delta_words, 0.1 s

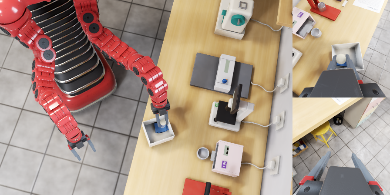R -258 1577 238, 25 88 -41, -85 0 -52, 70. L 112 1513 375, 16 88 -46, -95 0 -32, 28. Camera 1657, 2 95 32, 100 -2 0

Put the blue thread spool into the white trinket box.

R right 0 tipaway 0 L down 15 near 1 close 3
